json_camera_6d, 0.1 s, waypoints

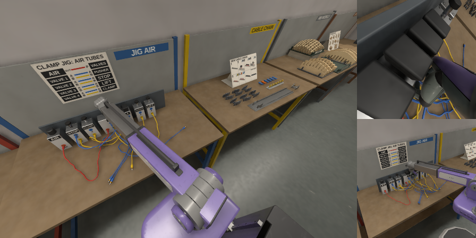R -470 38 990, -35 77 54, 79 -7 61, 0, tips 16 37 103, 19 59 105, 7 32 70, -8 29 64, -17 31 57. Base. Camera 838, 0 -68 -73
{"arm": {"position": [-0.470, 0.038, 0.990], "rotation": [-0.507, -0.638, 0.580, 0.789, -0.072, 0.610], "gripper": 0.000, "thumb": [0.016, 0.037, 0.103], "index": [0.019, 0.059, 0.105], "middle": [0.007, 0.032, 0.070], "ring": [-0.008, 0.029, 0.064], "little": [-0.017, 0.031, 0.057]}, "base": [0.000, 0.000, 0.000]}

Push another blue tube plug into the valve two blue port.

{"arm": {"position": [-0.473, 0.033, 0.990], "rotation": [-0.495, -0.597, 0.631, 0.807, -0.048, 0.588], "gripper": 0.000, "thumb": [0.019, 0.050, 0.095], "index": [0.023, 0.042, 0.092], "middle": [0.007, 0.032, 0.070], "ring": [-0.008, 0.029, 0.063], "little": [-0.017, 0.031, 0.058]}, "base": [0.000, 0.000, 0.000]}
